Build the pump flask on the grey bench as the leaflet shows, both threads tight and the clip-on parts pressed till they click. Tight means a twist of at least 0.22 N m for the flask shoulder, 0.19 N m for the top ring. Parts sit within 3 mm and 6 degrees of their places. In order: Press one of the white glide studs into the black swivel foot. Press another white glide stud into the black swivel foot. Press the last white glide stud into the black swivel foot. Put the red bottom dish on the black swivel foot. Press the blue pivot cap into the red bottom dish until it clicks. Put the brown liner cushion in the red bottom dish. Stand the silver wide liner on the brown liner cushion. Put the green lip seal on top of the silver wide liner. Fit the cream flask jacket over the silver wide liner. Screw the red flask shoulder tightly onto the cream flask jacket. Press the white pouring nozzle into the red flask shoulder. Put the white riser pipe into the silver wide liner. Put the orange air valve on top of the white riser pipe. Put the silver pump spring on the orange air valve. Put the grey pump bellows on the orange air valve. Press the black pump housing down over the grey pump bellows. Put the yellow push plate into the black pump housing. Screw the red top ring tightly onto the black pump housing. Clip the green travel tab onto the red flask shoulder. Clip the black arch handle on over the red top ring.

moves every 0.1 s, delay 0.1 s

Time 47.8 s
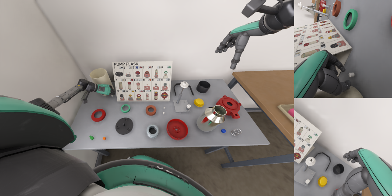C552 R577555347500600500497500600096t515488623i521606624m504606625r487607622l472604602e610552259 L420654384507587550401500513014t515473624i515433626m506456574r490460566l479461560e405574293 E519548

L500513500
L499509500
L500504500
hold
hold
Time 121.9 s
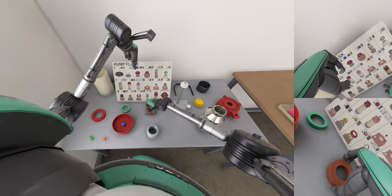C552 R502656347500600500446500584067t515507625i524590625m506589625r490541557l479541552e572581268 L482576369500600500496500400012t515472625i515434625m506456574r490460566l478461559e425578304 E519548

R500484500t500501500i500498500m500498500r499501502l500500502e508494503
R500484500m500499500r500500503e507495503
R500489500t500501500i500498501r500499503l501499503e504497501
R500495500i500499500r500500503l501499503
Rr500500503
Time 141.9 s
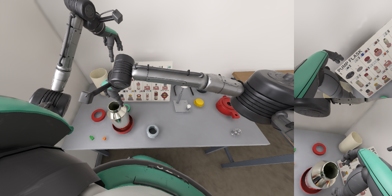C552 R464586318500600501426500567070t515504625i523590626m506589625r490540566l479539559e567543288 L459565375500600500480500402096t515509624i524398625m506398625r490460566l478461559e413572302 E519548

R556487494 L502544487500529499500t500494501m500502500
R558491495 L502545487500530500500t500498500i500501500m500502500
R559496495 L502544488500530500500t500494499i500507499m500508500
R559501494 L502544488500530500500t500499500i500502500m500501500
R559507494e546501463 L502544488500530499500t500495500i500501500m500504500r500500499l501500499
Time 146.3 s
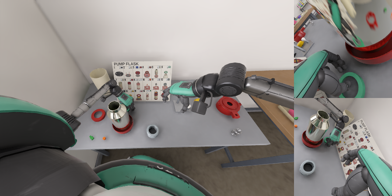C552 R527590313500600500426500567070t515504625i523590626m506589625r490540566l479539559e617544252 L461656350500600500411500546028t515475624i523432625m506432625r490460567l478461559e418588288 E519548

Lt500496500i500504500m500505500
Lt500497500i500504500m500505500
Lt500497500i500504500m500505500
Lt500497500i500504500m500505500
Lt500497500i500504500m500505500
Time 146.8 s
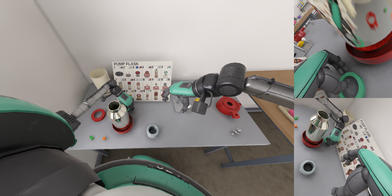C552 R527590313500600500426500567070t515504625i523590626m506589625r490540566l479539559e617544252 L461656350500600500411500546015t515469624i523439625m506441625r490460567l478461559e418588288 E519548

Lt500496500i500504500m500505500
Lt500496500i500504500m500505500
Lt500496500i500505500m500505500
Lt500501500i500505500m500500499
Li500505500m500500499
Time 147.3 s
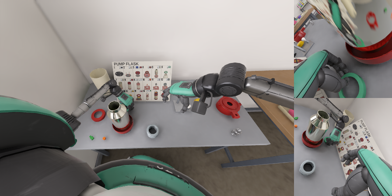C552 R527590313500600500426500567070t515504625i523590626m506589625r490540566l479539559e617544252 L461656350500600500411500546005t515465625i524445626m507446626r490460567l478461559e418588288 E519548

Lt500495498i500501499m500504498r500500499
Lt500492498r500500497l501499498
Lt500493499
Lr500500497l501500497
Lt500495499r500500497l500500498
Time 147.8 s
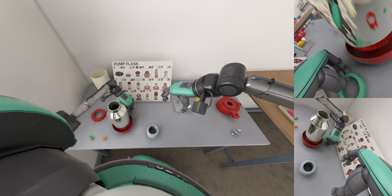C552 R527590313500600500426500567070t515504625i523590626m506589625r490540566l479539559e617544252 L461656350500600500411500546004t516465624i524446625m507447625r490460564l479460558e418588288 E519548

L500499499l500500498
L500494499
L500489499501500501500
L500485500
L500485500
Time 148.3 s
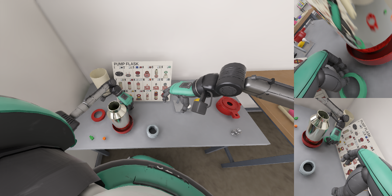C552 R527590313500600500426500567070t515504625i523590626m506589625r490540566l479539559e617544252 L461653350499600501411499546004t516465625i524445625m507447625r490460561l479460555e416587287 E519548

L499490501
L500496500
L500499500
hold
hold
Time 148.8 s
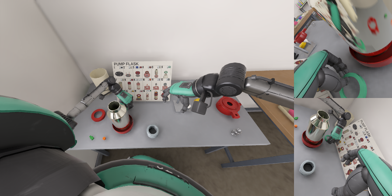C552 R527590313500600500426500567070t515504625i523590626m506589625r490540566l479539559e617544252 L460650350499600501411499546004t516465625i524445625m507447625r490460561l479460555e415587287 E519548

L500494500
L500486500
L500473500500502500500
L499462499500503500500
L499452500500504500500
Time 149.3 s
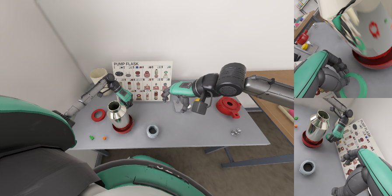C552 R527590313500600500426500567070t515504625i523590626m506589625r490540566l479539559e617544252 L461643350500600501412499547004t516465625i524445625m507447625r490460561l479460555e413586287 E519548

L499447500500504499500
L499445501500505499500t500494498m499504498r500499499
L499444500500505500500i499502499l500499499e491483511
L500445498500505500500r500499498e488478512
L500445495501505500500e482470512
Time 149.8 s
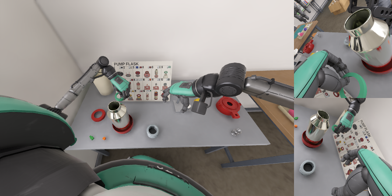C552 R527590313500600500426500567070t515504625i523590626m506589625r490540566l479539559e617544252 L460614350500600502416499554004t516465624i524445625m506447625r490459560l478459554e407577292 E519548

L501448486500505500500e476466508
L501451477500505499500e477471501
L502461465500506499500e478481492
L503470456500505499500
L503482449500505500500
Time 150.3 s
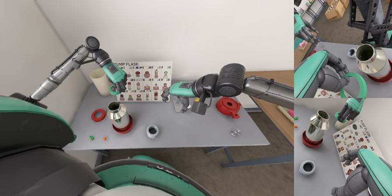C552 R527590313500600500426500567070t515504625i523590626m506589625r490540566l479539559e617544252 L461593339501600503421499561004t516465624i523445625m506447625r490459559l478459554e398566292 E519548

L504488447500504499500
L504494449499504499500
L503498455499504499500
L502505472
L501510488
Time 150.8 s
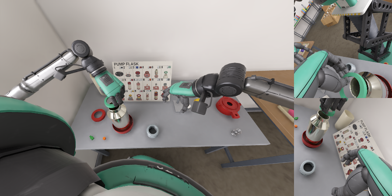C552 R527590313500600500426500567070t515504625i523590626m506589625r490540566l479539559e617544252 L464589315502600504426499567004t516465624i523445625m506447625r490459559l478459554e386559280 E519548

L500508498
hold
hold
hold
L499503503
L498506506
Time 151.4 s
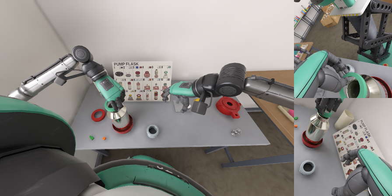C552 R527590313500600500426500567070t515504625i523590626m506589625r490540566l479539559e617544252 L464591314502600503426500567004t516465624i523445625m506447625r490459559l478459554e386560278 E519548

L498509506
L499510503
L500510501
L501509500
hold
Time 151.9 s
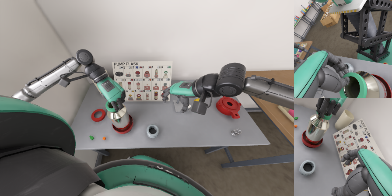C552 R527590313500600500426500567070t515504625i523590626m506589625r490540566l479539559e617544252 L463596316502600503426500567004t516465624i523445625m506447625r490459559l478459554e387561278 E519548

L500502500
hold
hold
Lt500497499i500501500m500502499
Lt500499500i500501500m500501500
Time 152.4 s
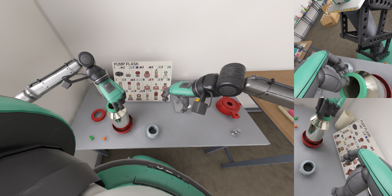C552 R527590313500600500426500567070t515504625i523590626m506589625r490540566l479539559e617544252 L463597316502600503426500567004t516465624i524445625m506447625r490459559l478459554e387561278 E519548

Lt500501500i500499500m500499500
Lt500502500i500498500m500498500
Lt500502500i500497500m500497500
Lt500503500i500497500m500497500
Lt500506500i500493500m500490500r500500502l500500502
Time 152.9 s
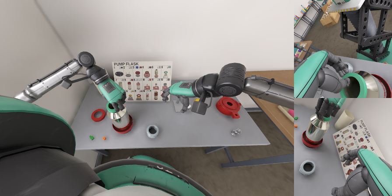C552 R527590313500600500426500567070t515504625i523590626m506589625r490540566l479539559e617544252 L463597316502600503426500567009t516468625i524443625m506444625r490459559l478459554e387561278 E519548

Lt500503500i500493500r500502503l501502503
Lr500502503l500501504
Lr500501503l500501503
Lt499500500
Lr500500502l501500501
L500497500
